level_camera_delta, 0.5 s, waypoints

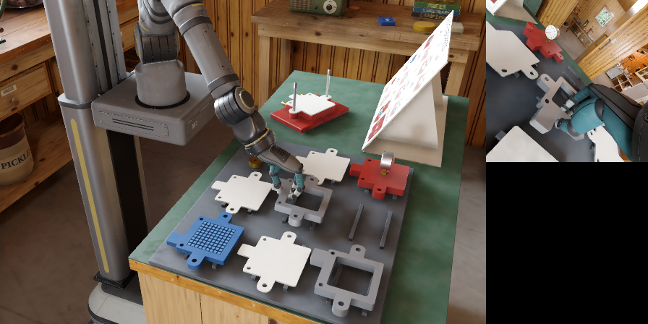R 89 611 817, 3 100 0, 92 -3 -39, 11, tips 12 25 104, 18 48 106, 3 50 105. Base. Camera 657, 0 55 84, 100 1 0

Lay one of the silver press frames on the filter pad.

R499490500500500492489t506533484i498475487m501490494
